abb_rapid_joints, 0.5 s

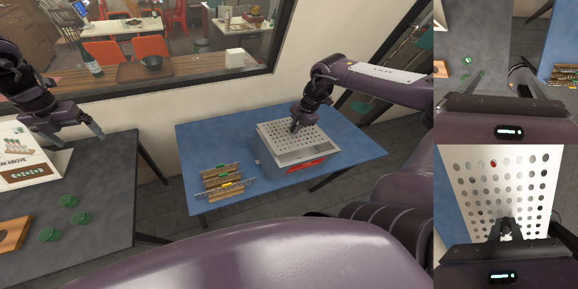R joints 114 65 -128 79 -76 13 10, 489 -483 217, 0 0 -100, -100 -4 0, 19. L joints 141 41 -145 93 -73 35 128, 514 328 362, 0 0 -100, 0 -100 0, 110. Torso joints 778. Base. Camera 129 -20 720, 58 -15 -80, -24 -97 0
T_ROB_R: MoveAbsJ [114.3,65.1,-128.4,78.9,-76.0,13.1,9.5], vmax, fine, tool0;
T_ROB_R: g_MoveTo 19.3;
T_ROB_L: MoveAbsJ [141.4,41.5,-144.5,92.6,-73.2,35.0,128.4], vmax, fine, tool0;
T_ROB_L: g_MoveTo 110.0;
Set_torso [777.7];
Set_base [0.0,0.0,0.0];

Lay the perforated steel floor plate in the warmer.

T_ROB_R: MoveAbsJ [113.4,68.0,-129.3,74.4,-75.4,13.1,2.8], vmax, fine, tool0;
T_ROB_R: g_MoveTo 0.3;
T_ROB_L: MoveAbsJ [141.3,41.5,-144.6,92.6,-73.2,35.0,128.3], vmax, fine, tool0;
Set_base [-0.1,0.0,0.0];
